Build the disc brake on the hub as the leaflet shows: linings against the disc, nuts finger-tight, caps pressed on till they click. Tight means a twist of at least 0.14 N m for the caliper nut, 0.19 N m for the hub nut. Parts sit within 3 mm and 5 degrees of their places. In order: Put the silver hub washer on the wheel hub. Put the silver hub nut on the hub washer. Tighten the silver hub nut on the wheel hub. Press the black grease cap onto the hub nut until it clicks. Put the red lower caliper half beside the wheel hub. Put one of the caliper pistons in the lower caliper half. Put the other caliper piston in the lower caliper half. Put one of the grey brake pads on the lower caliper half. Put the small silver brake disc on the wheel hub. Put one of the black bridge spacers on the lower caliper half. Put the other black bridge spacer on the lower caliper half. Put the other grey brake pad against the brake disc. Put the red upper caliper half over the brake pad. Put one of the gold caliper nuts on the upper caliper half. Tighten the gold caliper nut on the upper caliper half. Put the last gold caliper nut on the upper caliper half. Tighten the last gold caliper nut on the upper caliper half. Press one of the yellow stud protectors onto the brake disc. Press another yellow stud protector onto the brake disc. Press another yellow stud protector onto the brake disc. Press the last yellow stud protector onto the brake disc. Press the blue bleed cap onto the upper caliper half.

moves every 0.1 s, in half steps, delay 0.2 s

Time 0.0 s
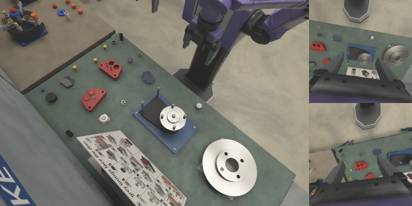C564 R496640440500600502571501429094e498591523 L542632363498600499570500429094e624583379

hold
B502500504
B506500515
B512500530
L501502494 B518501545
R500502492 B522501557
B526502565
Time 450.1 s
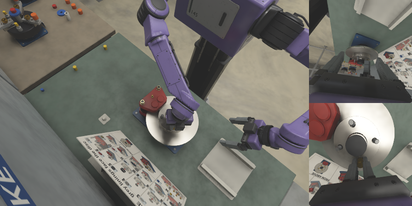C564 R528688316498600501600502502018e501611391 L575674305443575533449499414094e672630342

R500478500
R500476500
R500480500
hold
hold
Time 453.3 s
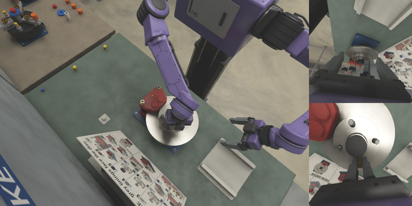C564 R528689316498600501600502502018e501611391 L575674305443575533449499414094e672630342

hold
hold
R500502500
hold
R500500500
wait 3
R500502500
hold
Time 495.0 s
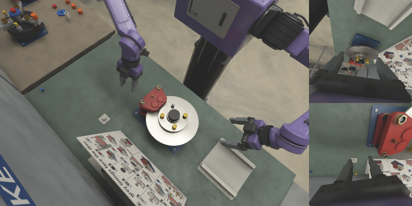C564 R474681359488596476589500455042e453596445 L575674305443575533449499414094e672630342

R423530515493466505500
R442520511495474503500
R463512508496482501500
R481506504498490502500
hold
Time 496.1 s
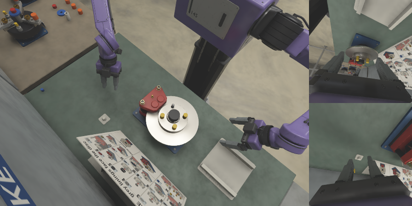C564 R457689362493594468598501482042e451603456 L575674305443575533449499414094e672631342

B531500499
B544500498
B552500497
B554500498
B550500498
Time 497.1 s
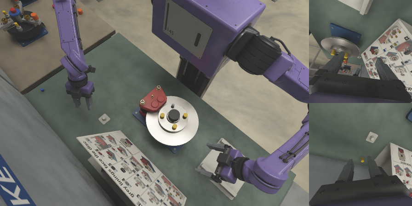C564 R431689337493595468598501481042e426603431 L549674280444575534448500414094e646631316

hold
hold
hold
hold
hold
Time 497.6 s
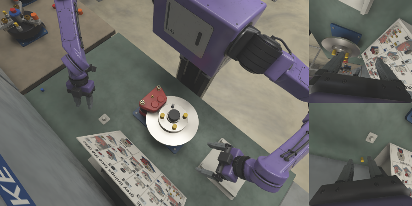C564 R431689338493594468598501482042e426603431 L550674280443575534448500414094e647631316

R501502496
R499508487
R494518474
R492528463
R489536450
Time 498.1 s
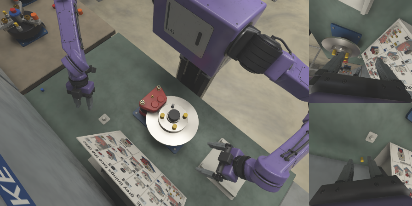C564 R431690336493594468598501482042e426604429 L550674281443575534449499414094e647631316

R489544440
R487548433
R487550433e515542434
R485552433
R485552433
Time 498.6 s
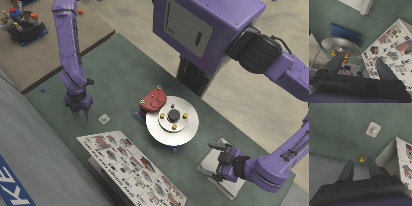C564 R429699324493595468598501482042e428609416 L550674281443575533449499414094e647631316

R485546439
R487540448
R491530461
R494520472
R495510485
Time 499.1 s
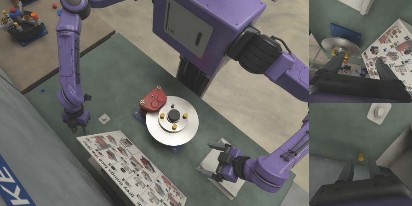C564 R426708312493595468598501482042e433618403 L550674281443575534449499414094e647631316

hold
hold
R500500500
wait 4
R498496500
hold
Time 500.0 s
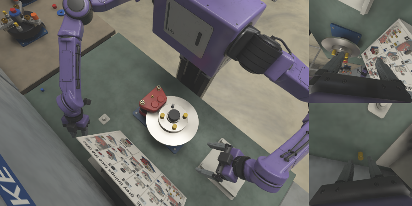C564 R425710310493594468598501482042e434620402 L550674281443575534449499414094e647631316

R498496500
R500498502
hold
hold
hold
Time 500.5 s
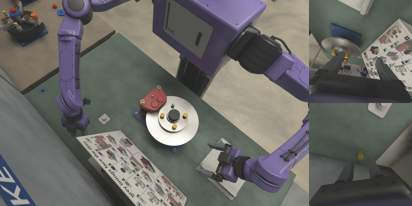C564 R425709310493594468598501482042e434619402 L550674281443575534449499414094e647631316

R500504498500498500503
R500508498500498500496
R501516496
R499524494500500500494
R498532489
R501538488500502500497e516534483
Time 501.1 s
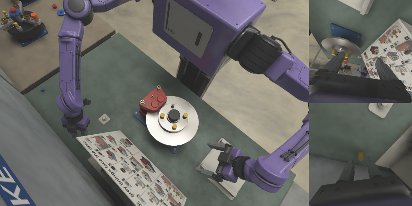C564 R425711309493594468598501483034e435621401 L550674281443575534449499414094e647631316

R501538488
R500532490
R500522492
R499514494
R499508496
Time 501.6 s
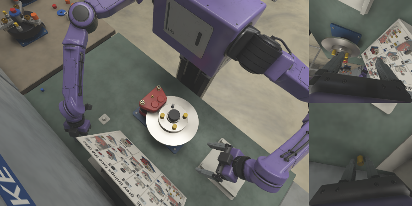C564 R425718307493595468598501482031e438627397 L550674281443575534449499414094e647631316

R500504498
hold
R500500500500500500469
hold
hold
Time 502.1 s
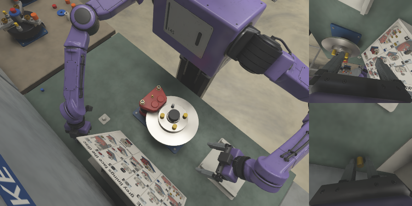C564 R425719307493594468598501482025e439628397 L550674281443575534449499414094e647631316

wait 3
R500496502
R501492504
R502484509
R503474513
R506460520
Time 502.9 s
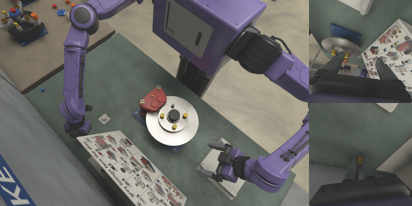C564 R425718307493594468598501482018e438627397 L550674281443575534449499414094e647631316

R508450528
R512438538
R515432549e467444556
R520424558e466442566
R524422565e469442573
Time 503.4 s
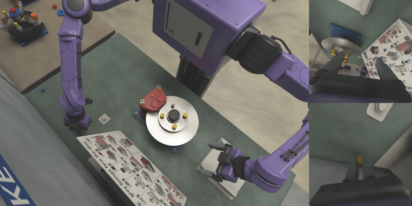C564 R427708313492594468598502482018e433617405 L550674281443575534449500414094e647631316

R525420569e472442576
R527422572
R530422573
R537426572500498498500
R546430568500496500500
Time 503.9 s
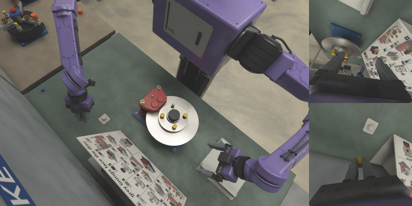C564 R432691327492594467598502482018e427605420 L550674281443575534449499414094e647630316

R555438562502494500500e498466561
R566448550502490500500e502474546
R579458539502488498500e502480529
R592466527500484498500
R602474519500482498500
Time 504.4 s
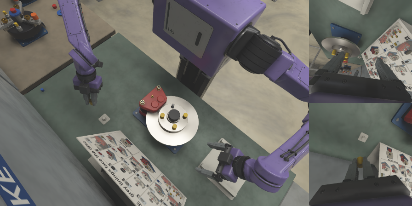C564 R444679339494594467599502486018e427598432 L550674281443575534449499414094e647631316

R611482515500480500500
R616486512502478500500
R617490510500478500500e510484457
R617492510500478498500e511488453
R615490510500478498500e514488450
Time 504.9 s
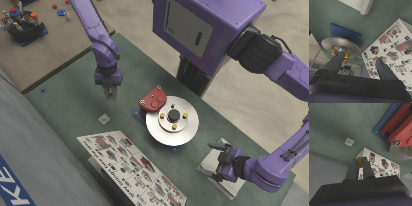C564 R467675342498594467600502500018e428593428 L550674281443575534449499414094e647631316

R615488510500478500500e517484442
R612490511500480500500
R612492511500482500500
R613494510500484498500
R614494506500486498500e539484419
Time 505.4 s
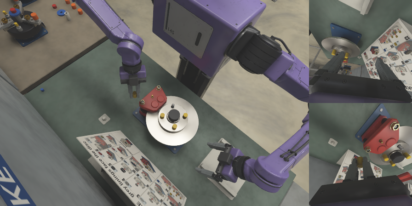C564 R490673344503594467599502515018e432589415 L550674281443575534449499414094e647631316

R613498499e547490412
R609502492500494500500e556494410 L500500500500500500487
R599508490e559496415
R591512490e559500423 L500500500500500500486
R576518491e552506434
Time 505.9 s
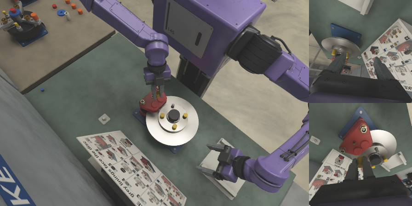C564 R513673344505595468598502521018e442586397 L550674281443575534449499414081e647631316

R563524492 L500500502500500500487
R547526492
R534526494 L500500500500500500488
R522524495 L500500500
R513520497 L500500500500500500487
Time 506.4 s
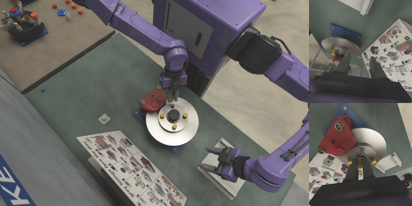C564 R526677342505595468598502522018e452588385 L550674281443575534449499414043e647631316

R509514498
R506510499
hold
hold
hold
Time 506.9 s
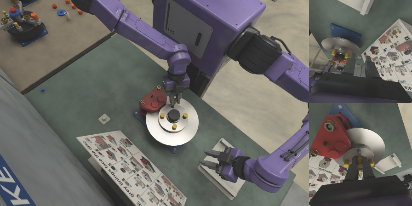C564 R528680341506594468598502522018e454590382 L550674281443575534449499414030e647631316

R500502500
R498504500
R498506498
R498510498
R498512498
R498512498
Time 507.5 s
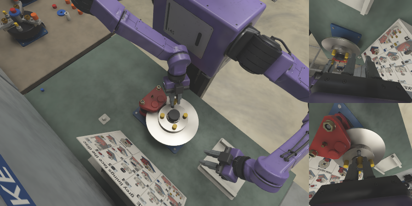C564 R528681341506594468598502522018e454590382 L550674281443575534449499414030e647631316

R498510498
hold
R500504500
hold
hold
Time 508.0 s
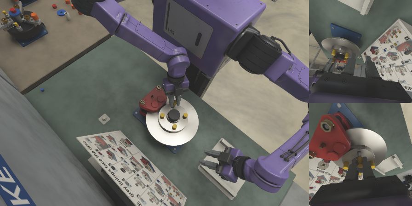C564 R528683340506594468598502522018e455591381 L550674281443575534449499414030e647631316

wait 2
R498502500
R498504500
R498506500
R498510500
R498512500
R498516500e495516497
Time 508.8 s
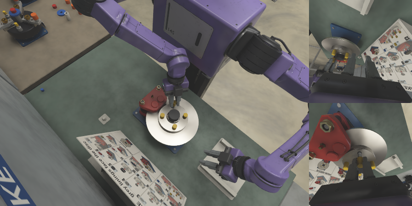C564 R528684340506594468598502522018e455592381 L550674281443575534449499414030e647631316

R500520502
R500524500
R500520498 L498500498
R500510500
R498506500
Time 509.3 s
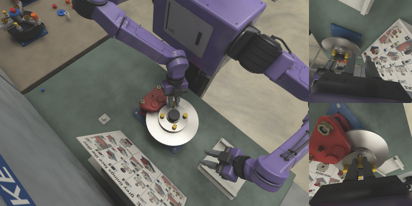C564 R527688340506594468598502522018e455595380 L550674281443575534449499414030e647631316

hold
hold
hold
hold
R500500500
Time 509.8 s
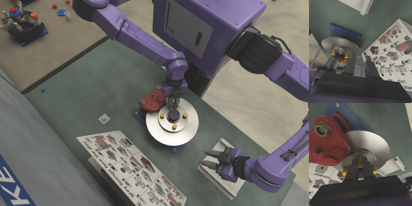C564 R527689340506594468598502522018e455595380 L550674281443575534449499414030e647631316

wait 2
R500502500
R500504500
R498508500
R498508500
R500510500
R500512500
R500514500
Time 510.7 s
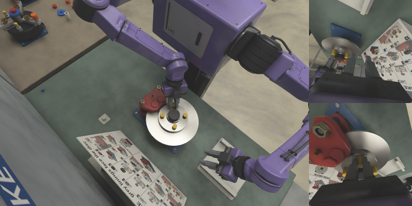C564 R527690340506594468598502522018e455596380 L550674281443575534449499414030e647631316

R500516500
R500518498
R500520498
R500522498
hold
hold
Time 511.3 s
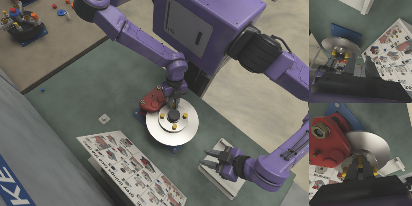C564 R527690340506594467598502522018e455596380 L550674281443575533449499414030e647631316

hold
R500520498
R498514500
R498510500
R498508500502500500514
hold
R500502500
hold
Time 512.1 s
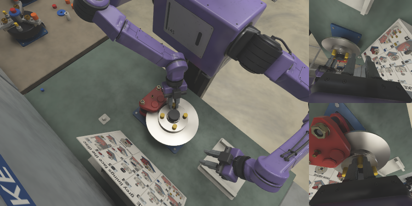C564 R527691340506594467598502522032e455596380 L550674281443575534449499414030e647631316

hold
R500490502
R499482504500500500505
R499468506e491484512
R498462508500500500497
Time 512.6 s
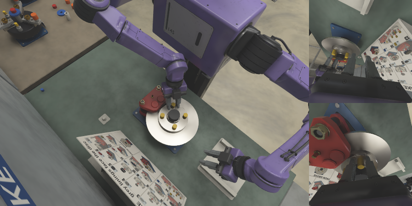C564 R527690340506594468598502522034e455595380 L550674281443575534449499414030e647631316

R498462508
R499470506
R499482504
hold
hold
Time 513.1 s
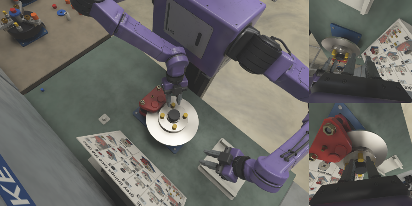C564 R527683342506594467598502522034e453591383 L550674281443575534449499414030e647631316

hold
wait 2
R495492503
R488482508500502500500
R475468513500506500500
R459460517500510500500
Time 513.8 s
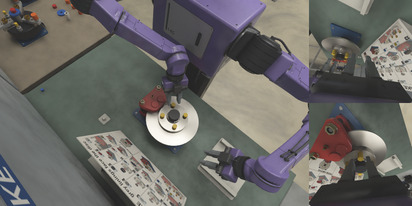C564 R527682342506594467598502522034e453590384 L550674281443575534449499414030e647631316

R437458523500516500500e456470560
R418464526500520500500e444474573
R402478527502524498500e439484585
R391494528502526498500e440492591
R384504531504528501500e443500596
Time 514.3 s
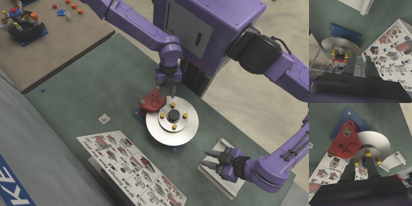C564 R515674346503594467599501512034e444584396 L550674281443575534449499414030e647631316

R382508530504528501504e447506599
R384510531504528501500e452508600
R384510531504528501497e461510600
R382510532504528501500e466514603
R379510534504528501500e471518606
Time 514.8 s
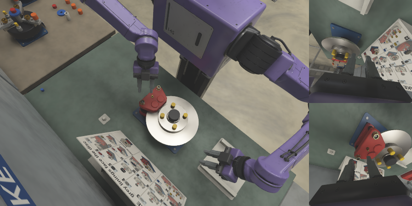C564 R492675352497595469600500493038e433585417 L550674281443575534449499414030e647631316

R380512532504528501500e478522604
R380512532504528501500
R381514528504528501500
R383514526504528501504
R382516524502526500500
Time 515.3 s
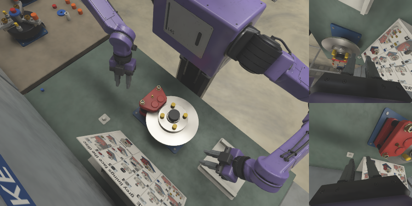C564 R468677359492596472596501473035e429590439 L550674281443575534449499414030e647631316

R382520522502524500497e499530566
R384522521502524500500e500532555
R386526521502522500500
R386528521502522500500
R384528523502522500500
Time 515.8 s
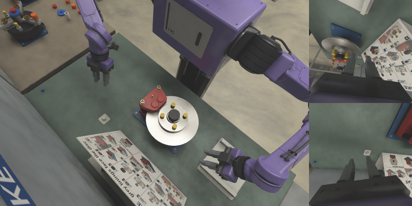C564 R444681364487596475590500456036e429596452 L550674281443575534449499414030e647631316

R386528523502524500500
R386526523502524500504
R386526523502522500500e500518510
R386526523500522500500
R386526521500522500497
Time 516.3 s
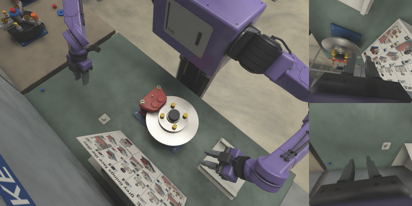C564 R420686368484596479582501442040e429599456 L550674281443575534449499414030e647631316

R386524521500524500500
R387524519502524500500
R384526521502522500500
R386526521502522500500
R389528520500522500500e491522467
